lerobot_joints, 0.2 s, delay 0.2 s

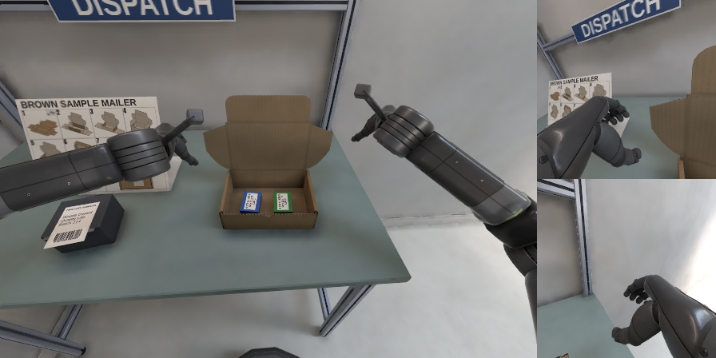R joints 64 51 -48 111 18 -85 100, 605 -309 187, 63 14 -77, 56 -77 32, 60, tips 15 9 125, 21 84 125, 4 85 125, -12 85 122, -27 83 111. L joints 92 48 -85 119 31 -83 112, 562 173 167, 48 -23 -84, -79 -54 -31, 60, tips 15 -9 124, 21 -84 125, 4 -85 125, -12 -85 122, -27 -87 109. Torso joints 277. Base. Head -4 40. Camera 103 -6 492, 72 -5 -69, -7 -100 0
{"right_j1.pos": 63.8, "right_j2.pos": 51.2, "right_j3.pos": -48.1, "right_j4.pos": 110.6, "right_j5.pos": 18.0, "right_j6.pos": -85.3, "right_j7.pos": 100.3, "right_grip.pos": 63, "right_thumb_x.pos": 14.7, "right_thumb_y.pos": 9.2, "right_thumb_z.pos": 124.6, "right_index_x.pos": 20.7, "right_index_y.pos": 84.2, "right_index_z.pos": 125.5, "right_middle_x.pos": 4.4, "right_middle_y.pos": 84.8, "right_middle_z.pos": 124.8, "right_ring_x.pos": -12.5, "right_ring_y.pos": 85.3, "right_ring_z.pos": 121.7, "right_little_x.pos": -26.6, "right_little_y.pos": 83.4, "right_little_z.pos": 110.7, "left_j1.pos": 92.0, "left_j2.pos": 47.8, "left_j3.pos": -85.4, "left_j4.pos": 118.6, "left_j5.pos": 31.3, "left_j6.pos": -83.2, "left_j7.pos": 112.1, "left_grip.pos": 63, "left_thumb_x.pos": 15.2, "left_thumb_y.pos": -9.3, "left_thumb_z.pos": 124.5, "left_index_x.pos": 21.1, "left_index_y.pos": -84.5, "left_index_z.pos": 125.4, "left_middle_x.pos": 4.0, "left_middle_y.pos": -84.7, "left_middle_z.pos": 125.4, "left_ring_x.pos": -12.4, "left_ring_y.pos": -85.0, "left_ring_z.pos": 121.9, "left_little_x.pos": -27.1, "left_little_y.pos": -86.8, "left_little_z.pos": 108.9, "t1.pos": 277.3, "forward.pos": 0.0, "left.pos": 0.0, "turn_left.pos": 0.0, "pan.pos": -3.9, "tilt.pos": 40.5}

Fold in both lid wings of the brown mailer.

{"right_j1.pos": 63.7, "right_j2.pos": 51.3, "right_j3.pos": -48.2, "right_j4.pos": 110.6, "right_j5.pos": 17.9, "right_j6.pos": -85.2, "right_j7.pos": 100.4, "right_grip.pos": 63, "right_thumb_x.pos": 14.5, "right_thumb_y.pos": 8.6, "right_thumb_z.pos": 124.5, "right_index_x.pos": 20.8, "right_index_y.pos": 83.9, "right_index_z.pos": 125.5, "right_middle_x.pos": 4.4, "right_middle_y.pos": 84.8, "right_middle_z.pos": 124.8, "right_ring_x.pos": -12.5, "right_ring_y.pos": 85.1, "right_ring_z.pos": 121.7, "right_little_x.pos": -27.7, "right_little_y.pos": 87.2, "right_little_z.pos": 109.5, "left_j1.pos": 89.8, "left_j2.pos": 45.6, "left_j3.pos": -83.2, "left_j4.pos": 109.7, "left_j5.pos": 25.3, "left_j6.pos": -82.5, "left_j7.pos": 118.6, "left_grip.pos": 62, "left_thumb_x.pos": 15.2, "left_thumb_y.pos": -10.0, "left_thumb_z.pos": 124.7, "left_index_x.pos": 21.8, "left_index_y.pos": -84.2, "left_index_z.pos": 125.5, "left_middle_x.pos": 3.9, "left_middle_y.pos": -84.5, "left_middle_z.pos": 125.4, "left_ring_x.pos": -12.4, "left_ring_y.pos": -84.8, "left_ring_z.pos": 121.9, "left_little_x.pos": -27.1, "left_little_y.pos": -86.3, "left_little_z.pos": 108.9, "t1.pos": 277.8, "forward.pos": 0.0, "left.pos": 0.1, "turn_left.pos": 0.0, "pan.pos": -3.8, "tilt.pos": 40.5}
